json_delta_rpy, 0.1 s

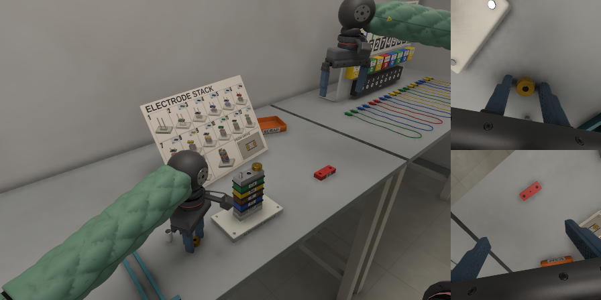R 683 -51 282, 0 0 -100, 0 100 0, 110. L 486 440 14, 0 0 -100, -79 62 0, 40. Camera -14 489 561, 83 -22 -51, -26 -96 -2

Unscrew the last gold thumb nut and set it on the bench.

{"left": {"position": {"x": 0.4, "y": 0.0, "z": 7.9}, "rotation": {"roll": 0.4, "pitch": -0.1, "yaw": -4.0}}}
